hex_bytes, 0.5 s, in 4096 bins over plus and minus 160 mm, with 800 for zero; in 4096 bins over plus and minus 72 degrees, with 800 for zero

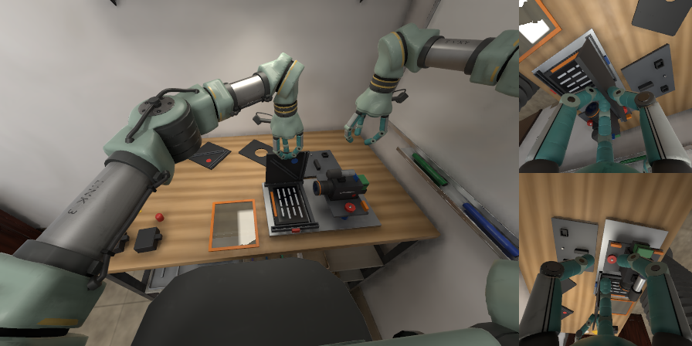R 314 350 496, 0 100 0, -24 0 -97, 40, tips 0 -28 147, 24 14 147, -24 14 147. L 89 393 461, 14 99 2, -11 0 99, 1, tips 0 12 146, 6 -5 145, -5 -5 146. Base. Head -6 46. Camera 1340, 0 72 69, 100 0 0

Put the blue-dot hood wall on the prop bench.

800800800800800800B7A8008008008008008008008008007FE8037AC800800800E36800800800800800800800800800800800800800800
